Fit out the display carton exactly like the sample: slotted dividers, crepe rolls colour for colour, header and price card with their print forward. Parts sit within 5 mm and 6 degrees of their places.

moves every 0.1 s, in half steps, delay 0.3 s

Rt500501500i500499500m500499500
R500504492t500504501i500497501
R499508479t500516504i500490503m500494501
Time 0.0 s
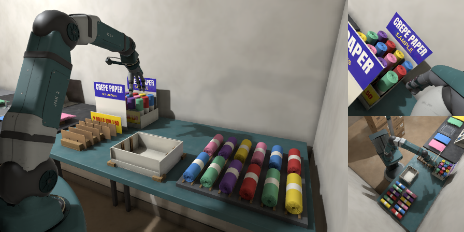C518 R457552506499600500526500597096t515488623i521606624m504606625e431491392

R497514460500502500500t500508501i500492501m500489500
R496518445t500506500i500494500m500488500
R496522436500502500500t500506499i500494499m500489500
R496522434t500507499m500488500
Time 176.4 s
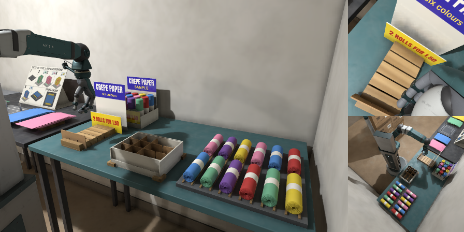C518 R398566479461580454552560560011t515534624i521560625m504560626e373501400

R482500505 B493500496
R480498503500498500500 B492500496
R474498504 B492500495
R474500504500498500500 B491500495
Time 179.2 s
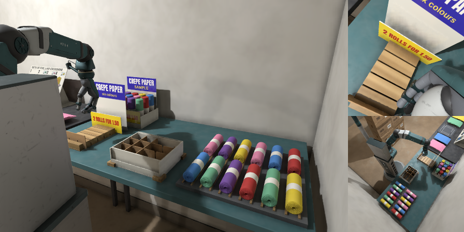C518 R401566478460580455553560559011t515534624i521560625m504560626e396499395

R449500510500496500500 B482500489
R449500511500496500500 B482500490
R447500510500496500500 B482500490
R447500510500496500500 B482500490
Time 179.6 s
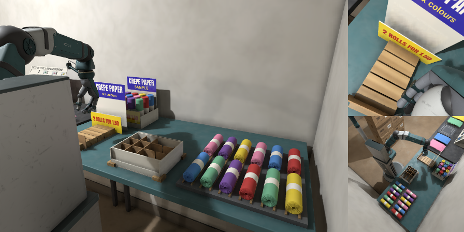C518 R402566478460580455553560559011t515534624i521560625m504560626e401500394

R449498510502496499500 B483500490
R451498510502496499500 B483500490
R451500510500496500500 B484500490
R452502508 B484500490
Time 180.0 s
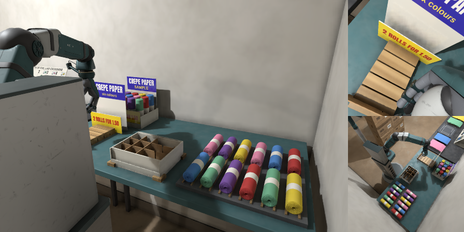C518 R402566478460580455553560559011t515534624i521560625m504560626e406501394

R452500508500498500500 B484500491
R452498509500496500500 B485500491
R454500508500496500500 B485500491
R456502508500496500500 B486500492
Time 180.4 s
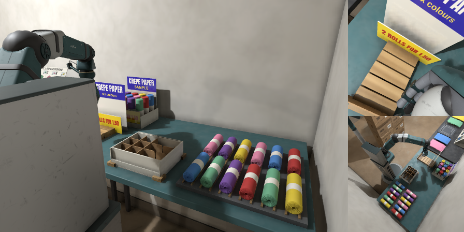C518 R402566479460580455554560559011t515534624i521560625m504560626e410502393

R460500505500496500500 B486500493
R460498507 B487500493
R460500507500498500500 B487500492
R464500506500496500500 B488500493
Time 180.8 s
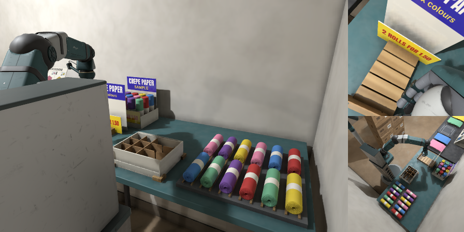C518 R402566478460580455553560559011t515534624i521560625m504560626e414504393

R466500506 B489500493
R466500506500498500500 B490500494
R468500505500498500500 B490500494
R472500504500498500500 B491500495
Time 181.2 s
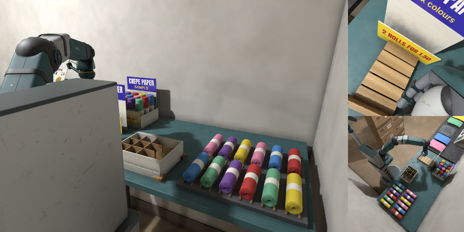C518 R402566478460580455553560560011t515534624i521560625m504560626e417506393

R474500504500498500500 B492500495
R475500503500498500500 B493500496
R477500502500498500500 B493500497
R479500502500498500500 B494500497
